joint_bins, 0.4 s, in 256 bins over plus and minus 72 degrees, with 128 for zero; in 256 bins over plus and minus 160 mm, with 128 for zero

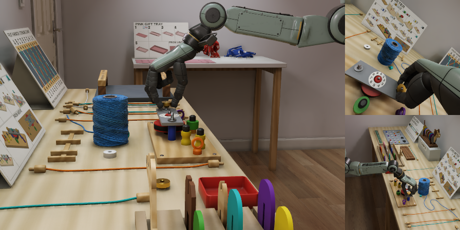R joints 5 6 93 6 -62 -11, 624 -9 87, 1 -1 -100, 100 8 0, 19, tips 19 37 148, 31 74 150, 8 75 149, -14 52 68. Torso joints 784. Camera 514 1228 318, 7 -97 -21, -100 -8 1

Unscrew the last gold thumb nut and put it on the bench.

138 137 117 160 113 70 10 128 128 128 128 128 128 128 128 128 128 128 128 128
